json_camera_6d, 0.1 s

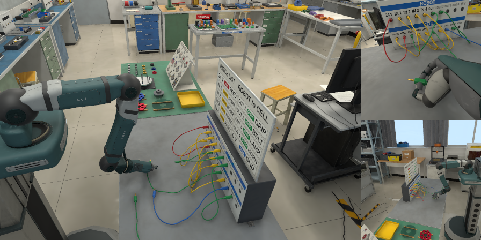R -153 225 1163, 20 14 97, 95 23 -23, 2, tips 18 35 106, 19 58 107, 7 45 63. Base. Camera 889, 1 -81 -58
{"arm": {"position": [-0.153, 0.225, 1.163], "rotation": [0.252, -0.964, 0.086, 0.947, 0.227, -0.227], "gripper": 0.002, "thumb": [0.018, 0.035, 0.106], "index": [0.019, 0.058, 0.107], "middle": [0.007, 0.045, 0.063]}, "base": [0.000, 0.000, 0.000]}

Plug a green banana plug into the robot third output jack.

{"arm": {"position": [-0.153, 0.208, 1.151], "rotation": [0.283, -0.959, 0.020, 0.933, 0.270, -0.238], "gripper": 0.000, "thumb": [0.018, 0.039, 0.104], "index": [0.019, 0.053, 0.105], "middle": [0.007, 0.045, 0.062]}, "base": [0.000, 0.000, 0.001]}
